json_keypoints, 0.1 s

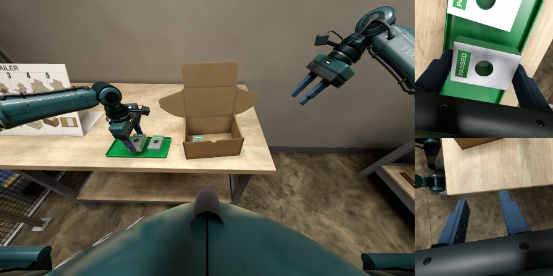R 525 -306 225, -6 50 -87, 100 8 -3, 40. L 485 288 49, 1 -4 -100, -100 1 -1, 75. Base. Head 0 47. Camera 109 0 468, 68 0 -73, 0 -100 0
{"right": {"points": [532.4, -365.7, 328.9, 494.6, -308.8, 225.7, 554.7, -303.7, 224.2]}, "left": {"points": [483.9, 293.3, 169.4, 437.5, 288.7, 49.1, 532.3, 287.8, 49.9]}, "base": [0.0, 0.0, 0.000], "head": [-0.001, 0.819]}

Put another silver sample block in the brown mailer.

{"right": {"points": [532.2, -365.9, 328.5, 494.5, -309.0, 225.3, 554.6, -303.9, 223.8]}, "left": {"points": [472.2, 269.8, 197.6, 431.5, 262.2, 77.2, 516.4, 260.4, 78.6]}, "base": [-0.1, -0.1, 0.000], "head": [0.000, 0.816]}
